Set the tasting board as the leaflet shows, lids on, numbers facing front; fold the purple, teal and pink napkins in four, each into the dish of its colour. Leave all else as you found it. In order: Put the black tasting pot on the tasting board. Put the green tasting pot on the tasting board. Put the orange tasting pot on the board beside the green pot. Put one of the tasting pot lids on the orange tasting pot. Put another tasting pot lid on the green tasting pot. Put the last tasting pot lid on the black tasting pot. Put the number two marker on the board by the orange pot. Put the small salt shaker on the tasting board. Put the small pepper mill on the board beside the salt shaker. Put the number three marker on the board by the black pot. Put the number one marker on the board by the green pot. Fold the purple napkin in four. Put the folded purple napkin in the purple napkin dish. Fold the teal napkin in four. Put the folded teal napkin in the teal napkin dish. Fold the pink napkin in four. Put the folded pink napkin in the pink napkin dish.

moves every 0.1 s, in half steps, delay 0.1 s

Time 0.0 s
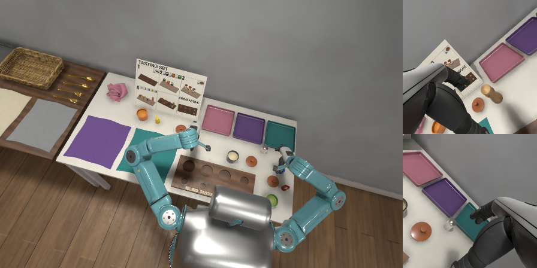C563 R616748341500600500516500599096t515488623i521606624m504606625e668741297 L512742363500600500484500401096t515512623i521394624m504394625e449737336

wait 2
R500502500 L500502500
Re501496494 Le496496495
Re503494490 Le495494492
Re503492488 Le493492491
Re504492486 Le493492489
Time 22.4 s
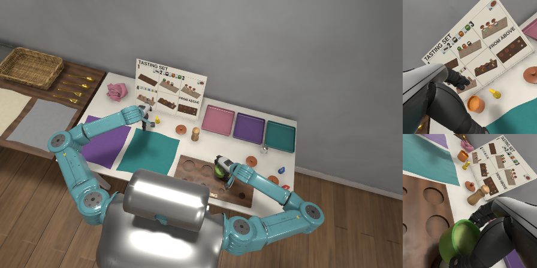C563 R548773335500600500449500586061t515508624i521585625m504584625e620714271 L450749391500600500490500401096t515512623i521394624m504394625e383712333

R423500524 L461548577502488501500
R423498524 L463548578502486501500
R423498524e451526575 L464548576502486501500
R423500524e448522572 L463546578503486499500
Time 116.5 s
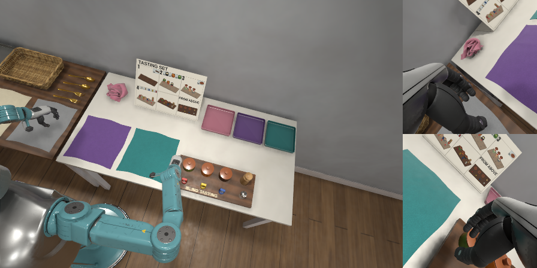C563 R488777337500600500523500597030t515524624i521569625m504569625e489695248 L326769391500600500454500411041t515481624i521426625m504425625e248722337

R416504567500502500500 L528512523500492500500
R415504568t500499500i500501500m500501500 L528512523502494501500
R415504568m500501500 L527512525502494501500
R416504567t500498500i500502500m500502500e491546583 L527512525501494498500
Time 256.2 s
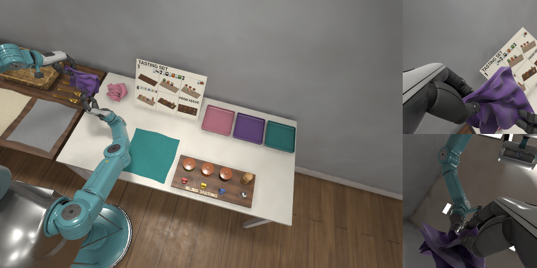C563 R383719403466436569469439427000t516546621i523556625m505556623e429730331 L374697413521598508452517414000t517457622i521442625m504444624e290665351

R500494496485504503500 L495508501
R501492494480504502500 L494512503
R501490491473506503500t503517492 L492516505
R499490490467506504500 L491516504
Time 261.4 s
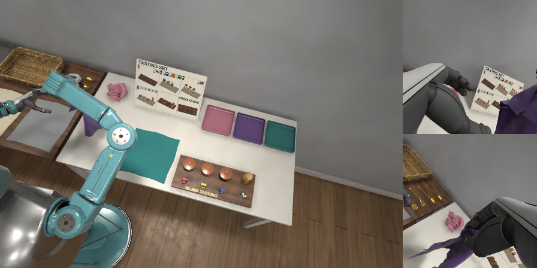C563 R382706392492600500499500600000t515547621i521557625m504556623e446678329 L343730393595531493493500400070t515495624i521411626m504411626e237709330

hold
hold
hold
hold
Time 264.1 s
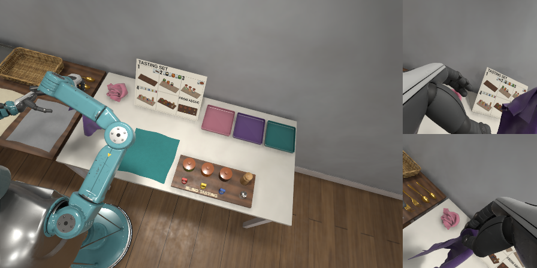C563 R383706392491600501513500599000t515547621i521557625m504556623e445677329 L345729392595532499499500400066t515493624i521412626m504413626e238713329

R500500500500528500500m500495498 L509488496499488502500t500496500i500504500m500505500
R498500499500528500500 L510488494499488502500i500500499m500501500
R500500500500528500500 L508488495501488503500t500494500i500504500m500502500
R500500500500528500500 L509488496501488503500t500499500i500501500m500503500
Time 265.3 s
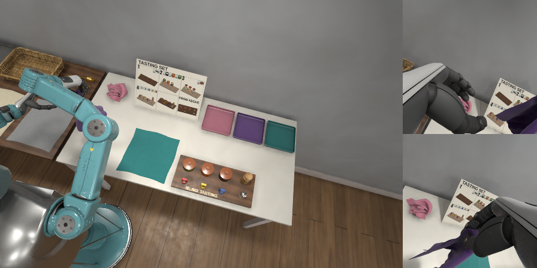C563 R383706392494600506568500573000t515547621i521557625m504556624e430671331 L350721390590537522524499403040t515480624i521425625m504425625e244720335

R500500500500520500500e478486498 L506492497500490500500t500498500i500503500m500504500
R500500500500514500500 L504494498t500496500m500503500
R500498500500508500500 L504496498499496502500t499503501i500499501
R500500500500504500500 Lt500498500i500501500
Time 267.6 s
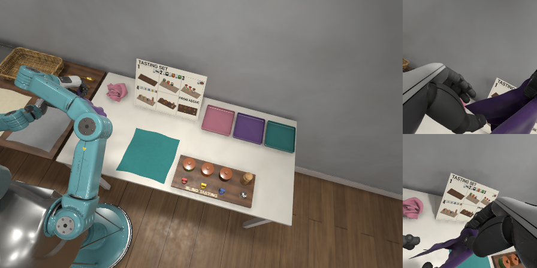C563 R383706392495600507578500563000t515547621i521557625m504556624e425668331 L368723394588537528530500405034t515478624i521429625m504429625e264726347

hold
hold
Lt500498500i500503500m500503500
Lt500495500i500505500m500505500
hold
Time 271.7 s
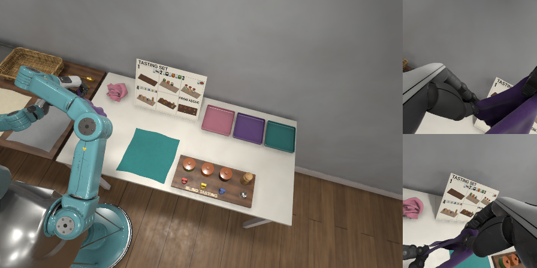C563 R382706392495600507578500563000t515547621i521557625m504556624e425668331 L369724395588537528530500405000t512457624i521452625m503451625e265726347

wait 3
R500500500502498501500 L499498502502502501500
R500500500502494504500 L496496502501504503500
R501500498505488508500 L494492503500508504500
R503502499507482509500 L492488502498512503500
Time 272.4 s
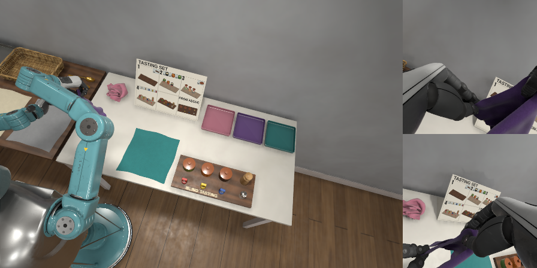C563 R382706392493599508576500565000t515547621i521557625m504556624e426668331 L369723395589538526528500404000t512457624i521452625m503451625e265726347

R503504499510476511500 L491484504499516506500
R503504499512472514500 L488482505499518506500
R504504498511470516500 L487482506498518508500
R504504498511470516500 L487482506498518508500
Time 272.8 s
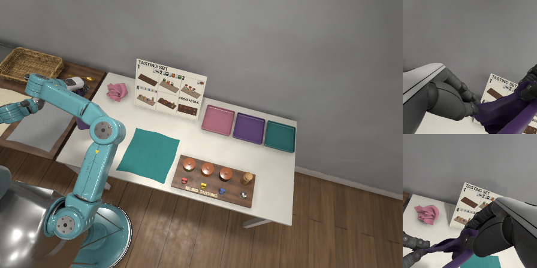C563 R383707392482598513563501578000t515547621i521556625m504556624e436670329 L366720395589542516517500402000t512457624i521452625m503451625e260721347

R503502499511474513500 L488484505499518506500
R503502499508478510500m501495498 L488486505500514504500e485468498
R502502501505486508500t503510496i499487495m501497499 L492488502500510504500
R502502501502492504500t501497501i499496498m501501500 L494490503500506504500
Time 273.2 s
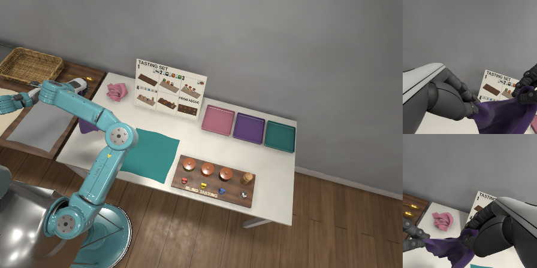C563 R383707391472595516548500588000t515547621i521556625m504556624e447674327 L364717396588546506506500400000t512457624i521452625m503451625e256714346

Rt500482503i500508500m500509501e505496496 L497494501500506504500
R503500499t500486503i499503500m500504501 L497494501500506504500
R505498499501500503500t501482503i500510501m500508502 L497492501500504504500
R511498497501498505500t500486501i500511500m500509501 L498490499500504507500
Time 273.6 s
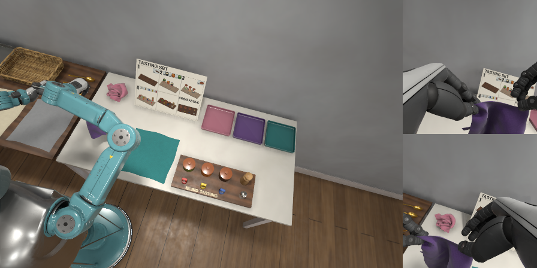C563 R383707391470594516546500589012t515534624i521561625m504562625e449674326 L363715396587549502502500400000t512457624i521452625m503451625e255710346

R523492493504494509500t500487500i500513500m500513500 L498486499500504512500
R540488487507492516500 L498478499500506519500
R557482482510488522500m500505500 L498468499501508526500
R565484480511486525500 L499464497502510529500
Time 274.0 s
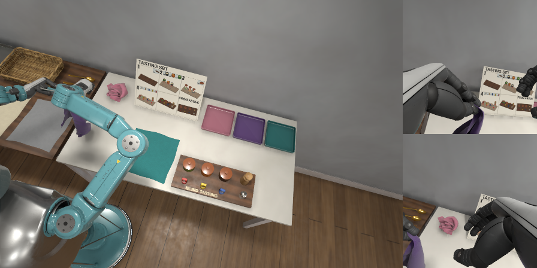C563 R389705390461590518542500591038t515520624i521573625m504574625e456677322 L362712396582558499498500400000t511456624i521452625m503451625e256706347

R560496482510486527500 L501466498502510532500
R546518485510488527500 L501470498501508533500
R532552489510492529500e556558445 L504474498503506534500
R524584491511494532500t500501500m500499500e550568443 L506480497504504533500e537450512
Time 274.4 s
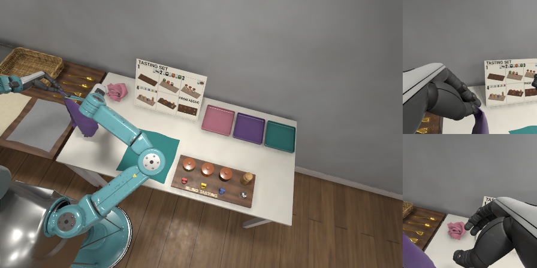C563 R399706386443580520533500594040t515519624i521574625m504574625e473686310 L362706395566575495492500400000t511456624i521452625m503451625e261696350

R519600491510494534500i500499500 L508482498505504535500
R517602491510494534500t500500501i500499500 L509482501505504535500
R514602492510496534500t501504500i500497500m500498500 L510484499505504535500
R513602494510496534500t500501500i500499500m500499500 L510484499504504537500
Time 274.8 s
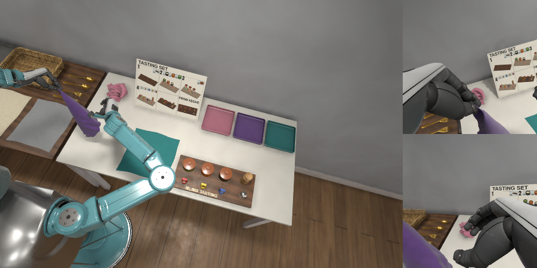C563 R403726385425562523529500596039t515520624i521573625m504574625e481701299 L363703395545589496489501401000t512456624i521452625m503451625e270686353

R513602494509496531500 L509484496504504537500
R513598494509496531500 L509484496505504535500
R511586493509496528500 L508486498505504531500
R509572493507496523500 L507490500504504525500
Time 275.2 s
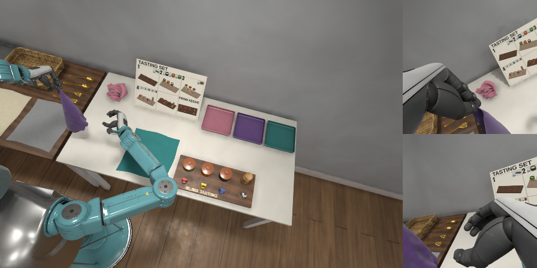C563 R404744383413544524527500596036t515521624i521572625m504573625e483716291 L364700394523597497486500401000t512455624i521451625m503451625e281677354

R506550497504498516500 L504494500503502518500
R504530500503500511500 L503496499503500511500
R502514501 L500496500501500505500
hold
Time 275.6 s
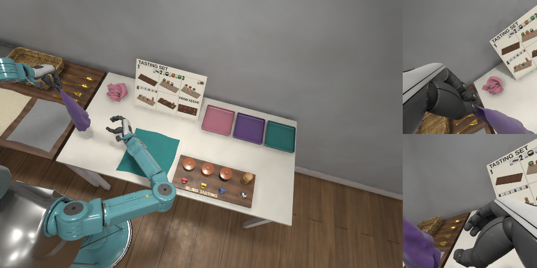C563 R406755383408531524525500597037t515521624i521572625m504573625e481724289 L364699394509600499484501401000t512455624i521451625m503451625e287673354

L500500500
hold
hold
hold
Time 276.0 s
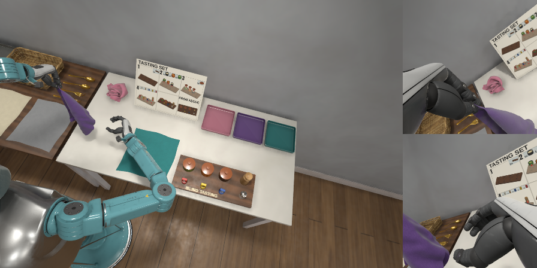C563 R406755383408531524525500597037t515521624i521572625m504573625e481725288 L364699394509600499484500401000t512455624i521451625m503451625e288672354

hold
hold
hold
hold
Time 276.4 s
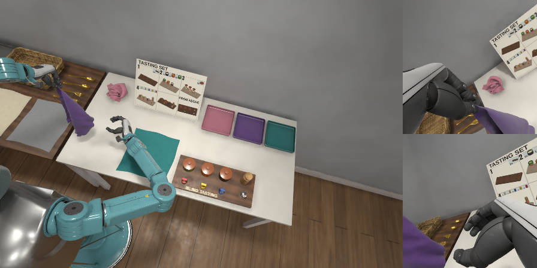C563 R406755383408531524525500597037t515521624i521572625m504573625e481725288 L364699394509600499484500401000t512455624i521451625m503451625e288672354

hold
hold
hold
hold
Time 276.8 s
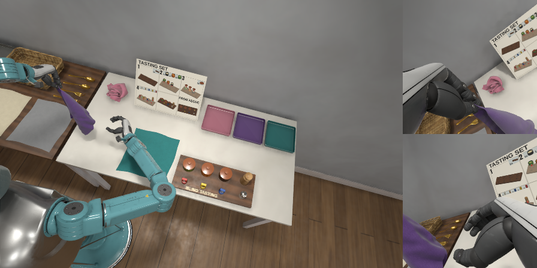C563 R406755383408531524525500597037t515521624i521572625m504573625e481725288 L364699394509600499484500401000t512455624i521451625m503451625e288672354

hold
hold
hold
hold
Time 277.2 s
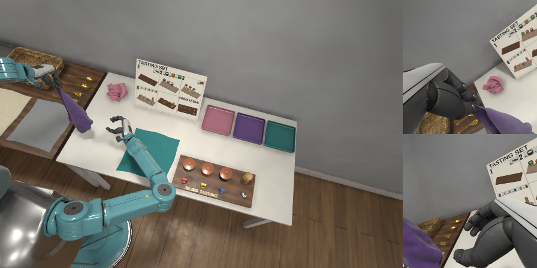C563 R406755383408531524525500597037t515521624i521572625m504573625e481725288 L364699394509600499484500401000t512455624i521451625m503451625e288672354

hold
hold
hold
hold
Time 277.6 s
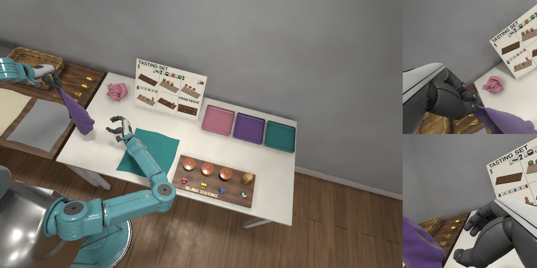C563 R406755383408531524525500597037t515521624i521572625m504573625e481725288 L364699394509600499484500401000t512455624i521451625m503451625e288672354

hold
hold
hold
hold
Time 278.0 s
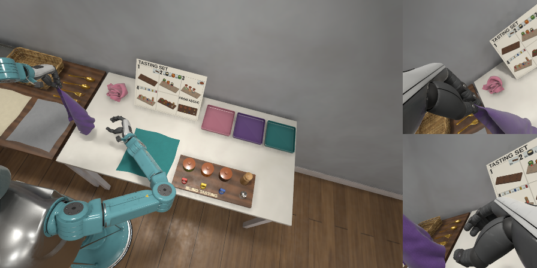C563 R406755383408531524525500597037t515521624i521572625m504573625e481725288 L364699394509600499484500401000t512455624i521451625m503451625e288672354

hold
hold
hold
hold
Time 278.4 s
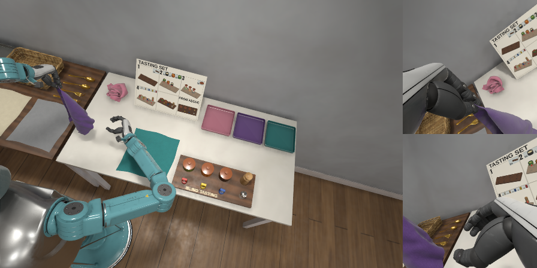C563 R406755383408531524525500597037t515521624i521572625m504573625e481725288 L364699394509600499484500401000t512455624i521451625m503451625e288672354

hold
hold
hold
hold
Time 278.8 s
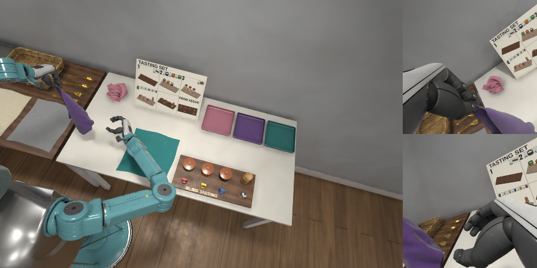C563 R406755383408531524525500597037t515521624i521572625m504573625e481725288 L364699394509600499484500401000t512455624i521451625m503451625e288672354

hold
hold
hold
hold
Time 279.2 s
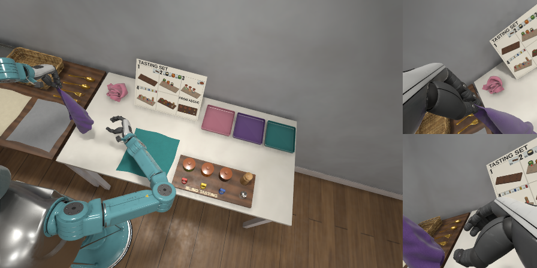C563 R406755383408531524525500597037t515521624i521572625m504573625e481725288 L364699394509600499484500401000t512455624i521451625m503451625e288672354

hold
hold
hold
hold
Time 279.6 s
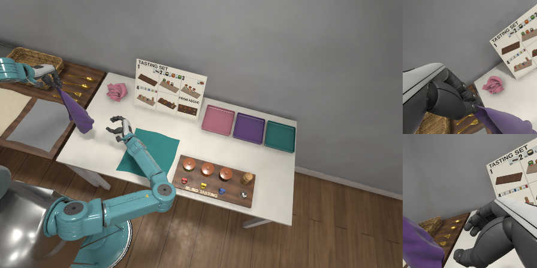C563 R406755383408531524525500597037t515521624i521572625m504573625e481725288 L364699394509600499484500401000t512455624i521451625m503451625e288672354

hold
hold
hold
hold
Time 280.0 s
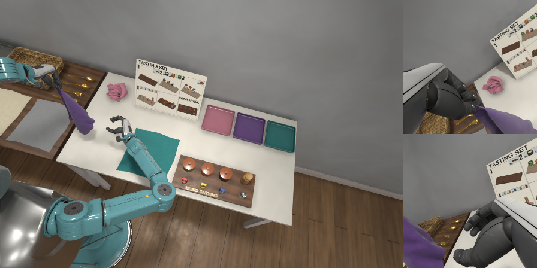C563 R406755383408531524525500597037t515521624i521572625m504573625e481725288 L364699394509600499484500401000t512455624i521451625m503451625e288672354

hold
hold
hold
hold
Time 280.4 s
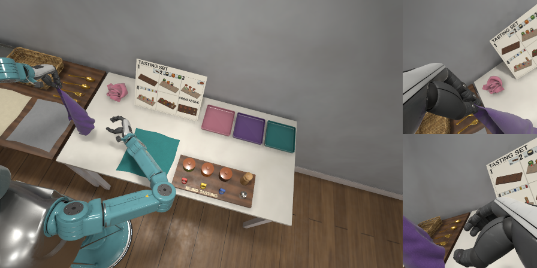C563 R406755383408531524525500597037t515521624i521572625m504573625e481725288 L364699394509600499484500401000t512455624i521451625m503451625e288672354

hold
hold
hold
hold
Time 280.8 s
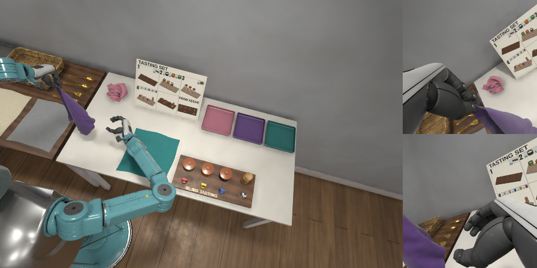C563 R406755383408531524525500597037t515521624i521572625m504573625e481725288 L364699394509600499484500401000t512455624i521451625m503451625e288672354

hold
hold
hold
hold
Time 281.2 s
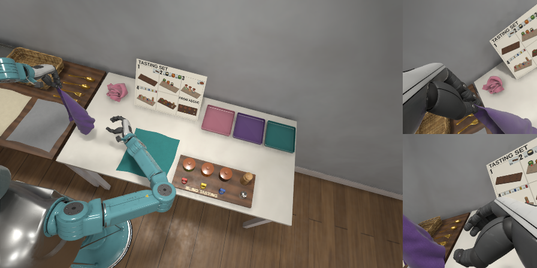C563 R406755383408531524525500597037t515521624i521572625m504573625e481725288 L364699394509600499484500401000t512455624i521451625m503451625e288672354

hold
hold
hold
hold
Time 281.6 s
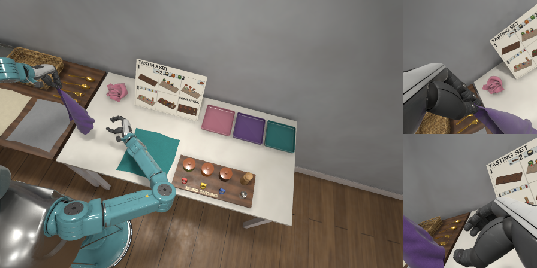C563 R406755383408531524525500597037t515521624i521572625m504573625e481725288 L364699394509600499484500401000t512455624i521451625m503451625e288672354

hold
hold
hold
hold
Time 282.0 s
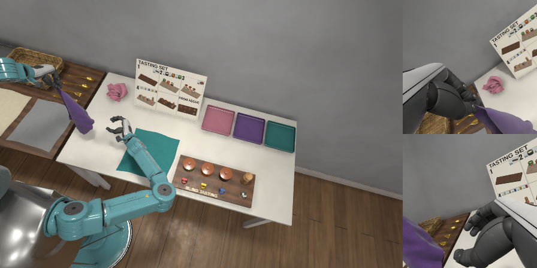C563 R406755383408531524525500597037t515521624i521572625m504573625e481725288 L364699394509600499484500401000t512455624i521451625m503451625e288672354

hold
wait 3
L500500500501502503500
L499502502501502505500
L501502503505504512500t506475488
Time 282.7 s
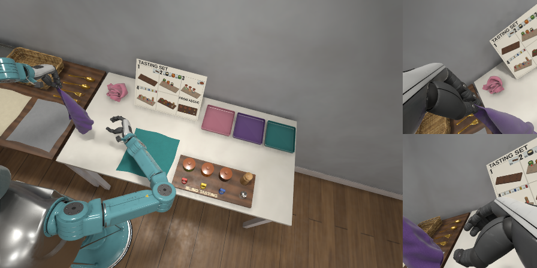C563 R406755383408531524525500597037t515521624i521572625m504573625e481725288 L364699394508600499483500401000t512455624i521451625m503451625e288672354

L500502504507506516500
L500500504508510521500e516482493
L499500506511512525500
L499502506513512529500
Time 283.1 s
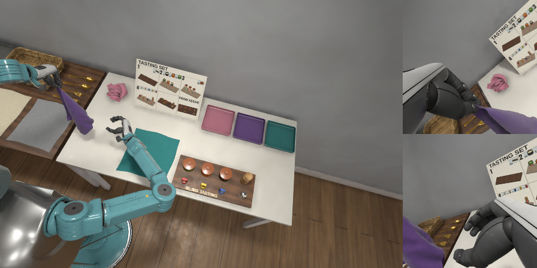C563 R406755383408531524525500597037t515521624i521572625m504573625e481725288 L364699395497600503479502402000t512455624i521451625m503451625e290670353

L499504506513512529500
L499504506513512529500
L499504506513512529500
L497502505512512530500
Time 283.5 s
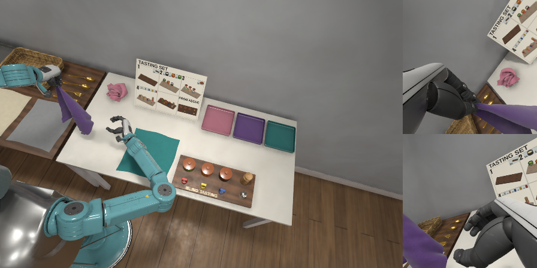C563 R406755383408531524525500597037t515521624i521572625m504573625e481725288 L363700397477596513469506405000t512455623i521451625m503451625e295668352

L497504505512514530500
L499504506513512529500
L499504506513512529500
L497506505513512529500
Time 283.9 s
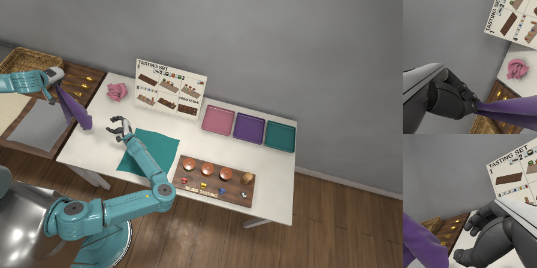C563 R406755383408531524525500597037t515521624i521572625m504573625e481725288 L361700399459588525459507409000t512454623i521451625m503450625e299666351

L497506505513512529500e511488493
L497506505512514530500
L496504507512512530500
L497506505512512528500
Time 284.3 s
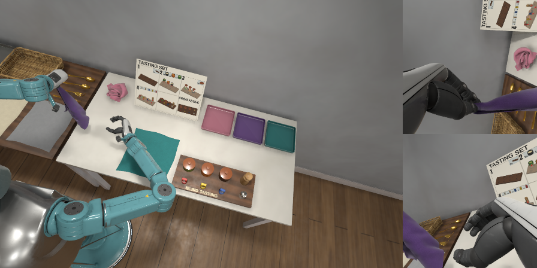C563 R406755383408531524525500597037t515521624i521572625m504573625e481725288 L360701400444574537450505414000t512454623i521451625m503450625e302664350

L497506505510512527500
L497504505509510524500
L497504505509508519500
L498504503506506513500
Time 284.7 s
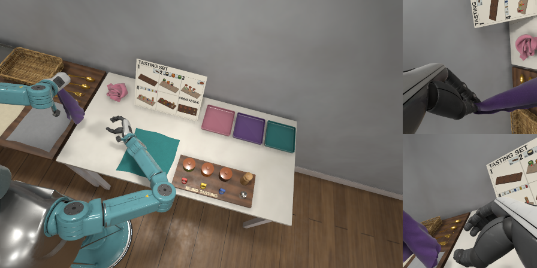C563 R406755383408531524525500597037t515521624i521572625m504573625e481725288 L359701402435559548442501419000t512453623i522450625m503450625e304664350

L499502502503504506500
hold
hold
L500500500500500500500
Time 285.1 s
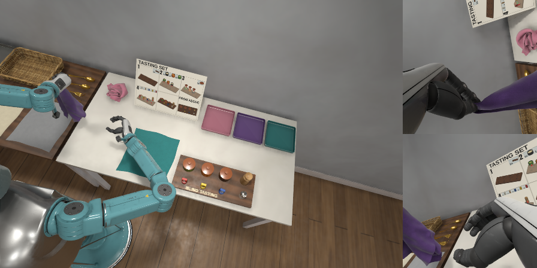C563 R406755383408531524525500597037t515521624i521572625m504573625e481725288 L359701403433553552439500421000t512453623i522450625m503450626e305663350

hold
hold
hold
hold
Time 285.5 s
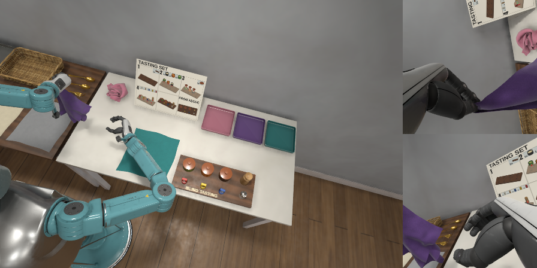C563 R406755383408531524525500597037t515521624i521572625m504573625e481725288 L359701403433553551439500420000t512453623i522450625m503450625e305663350

hold
hold
hold
hold
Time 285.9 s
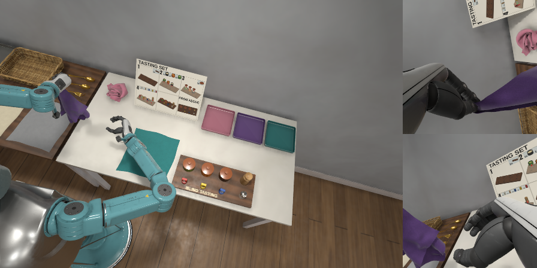C563 R406755383408531524525500597037t515521624i521572625m504573625e481725288 L359701403433553552439500421000t512453623i522450625m503451625e305663350

hold
hold
hold
hold
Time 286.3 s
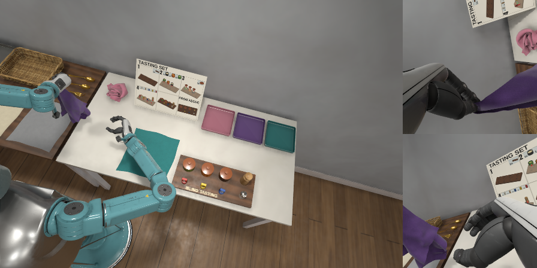C563 R406755383408531524525500597037t515521624i521572625m504573625e481725288 L359701403433553551439500421000t512453623i522450626m503450625e305663350

hold
hold
hold
hold
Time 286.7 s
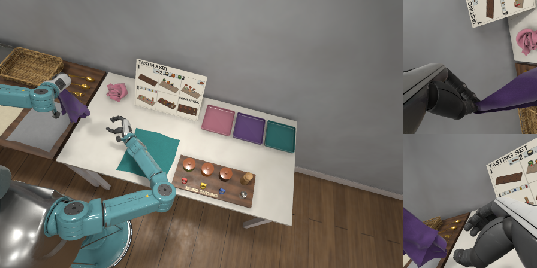C563 R406755383408531524525500597037t515521624i521572625m504573625e481725288 L359701403433553551439500421000t512453623i522450626m503450625e305663350

hold
hold
hold
hold
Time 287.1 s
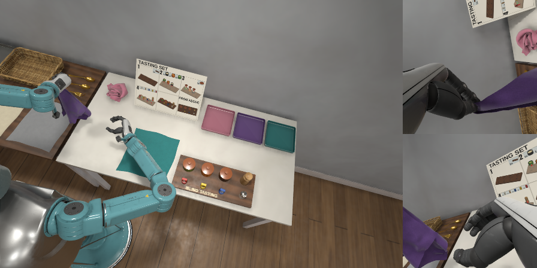C563 R406755383408531524525500597037t515521624i521572625m504573625e481725288 L359701403433553552439500421000t512453623i522450626m503450625e305663350

hold
hold
hold
hold
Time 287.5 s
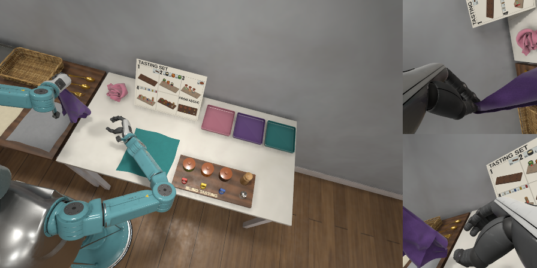C563 R406755383408531524525500597037t515521624i521572625m504573625e481725288 L359701403433553552439500421000t512453623i522450626m503450625e305663350

hold
hold
hold
hold
hold
